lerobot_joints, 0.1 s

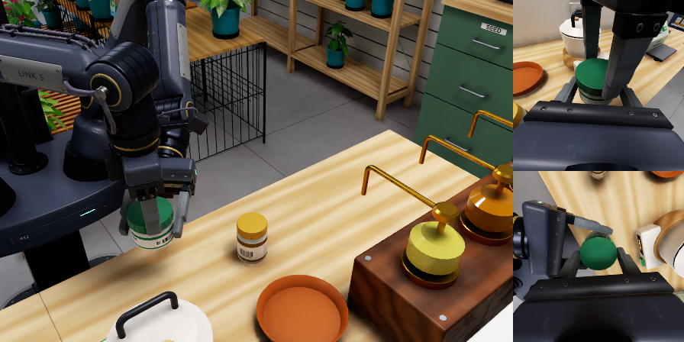R joints -44 54 -18 47 -1 91 140, 520 79 141, -2 2 -100, 95 -30 -3, 68. L joints 3 19 7 124 123 26 18, 519 77 103, 71 -60 -36, -65 -76 0, 74. Torso joints 439. Camera 1063 -119 624, -65 48 -59, 59 80 0
{"right_j1.pos": -43.8, "right_j2.pos": 54.1, "right_j3.pos": -17.8, "right_j4.pos": 47.3, "right_j5.pos": -1.0, "right_j6.pos": 91.2, "right_j7.pos": 139.6, "right_grip.pos": 62, "left_j1.pos": 3.2, "left_j2.pos": 18.6, "left_j3.pos": 7.3, "left_j4.pos": 123.7, "left_j5.pos": 122.8, "left_j6.pos": 26.3, "left_j7.pos": 18.0, "left_grip.pos": 67, "t1.pos": 438.7}

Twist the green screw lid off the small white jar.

{"right_j1.pos": -44.8, "right_j2.pos": 53.7, "right_j3.pos": -18.5, "right_j4.pos": 48.0, "right_j5.pos": -2.1, "right_j6.pos": 90.3, "right_j7.pos": 140.0, "right_grip.pos": 53, "left_j1.pos": 3.2, "left_j2.pos": 18.6, "left_j3.pos": 7.3, "left_j4.pos": 123.6, "left_j5.pos": 122.8, "left_j6.pos": 26.2, "left_j7.pos": 18.0, "left_grip.pos": 67, "t1.pos": 438.7}
